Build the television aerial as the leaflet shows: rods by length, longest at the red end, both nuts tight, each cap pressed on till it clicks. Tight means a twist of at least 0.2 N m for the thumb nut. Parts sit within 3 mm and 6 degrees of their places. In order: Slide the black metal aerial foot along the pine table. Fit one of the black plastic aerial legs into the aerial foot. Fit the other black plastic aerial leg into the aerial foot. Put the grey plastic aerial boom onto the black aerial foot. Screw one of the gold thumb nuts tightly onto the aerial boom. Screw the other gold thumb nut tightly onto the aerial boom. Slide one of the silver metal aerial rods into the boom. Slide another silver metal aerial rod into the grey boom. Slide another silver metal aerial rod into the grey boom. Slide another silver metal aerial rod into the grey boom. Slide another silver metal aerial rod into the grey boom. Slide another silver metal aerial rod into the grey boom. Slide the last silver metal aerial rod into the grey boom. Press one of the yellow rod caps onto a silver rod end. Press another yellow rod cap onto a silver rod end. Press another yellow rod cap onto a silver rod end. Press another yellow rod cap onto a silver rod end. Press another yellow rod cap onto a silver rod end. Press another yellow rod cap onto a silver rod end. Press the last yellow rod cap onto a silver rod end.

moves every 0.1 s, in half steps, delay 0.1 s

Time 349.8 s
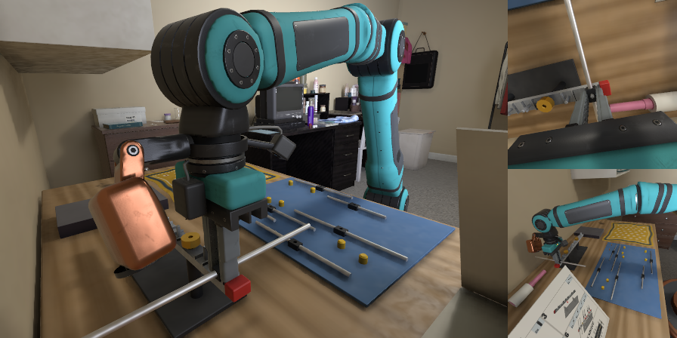C515 R487552321500600500565500424015

hold
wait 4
R499498504500500500514
R499498504501500502511
hold
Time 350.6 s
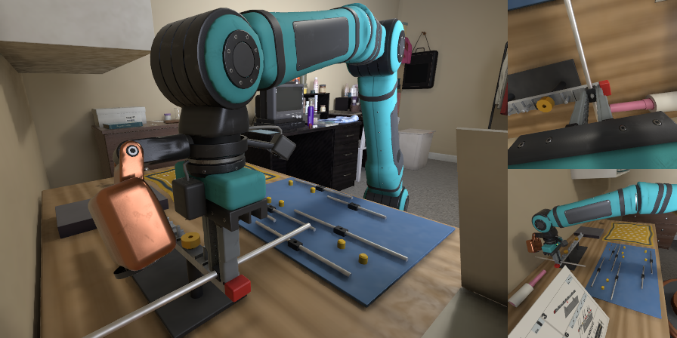C515 R487552321500600500565500424018

hold
R501498502500500500500
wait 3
R501488502
R501476502
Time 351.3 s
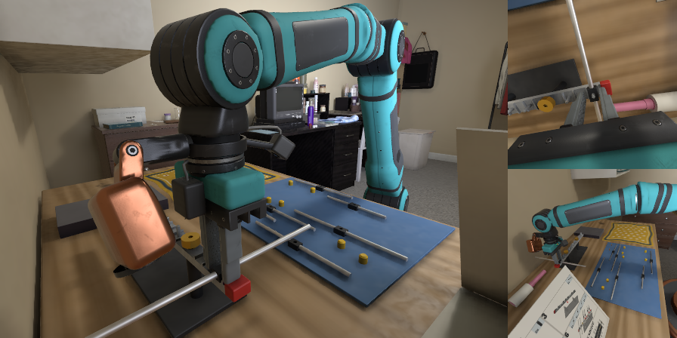C515 R487552321500600500565500424026

R501448504
R503426512500498500500
R511422541500486500500
R518432574500474500500
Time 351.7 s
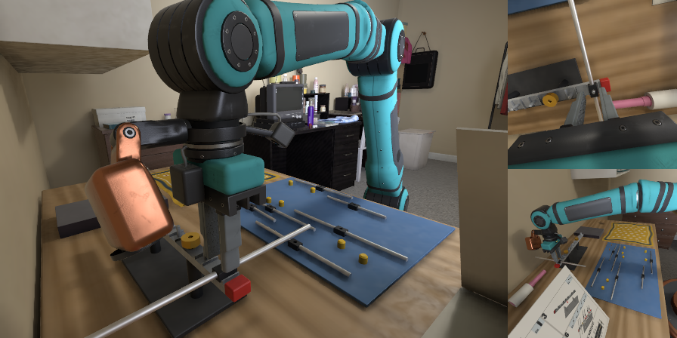C515 R487547322500600500565500424026

R522456598500460500500
R525474607500454500500
R523492608500450500500
R524502603500450500500
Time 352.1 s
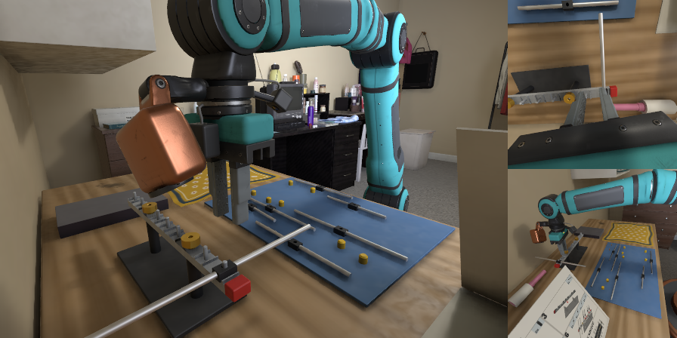C515 R490538333500600500577500436026

R523504599500448500500
R519504594500448500500
R518504590500448500500
R515506587500448500500
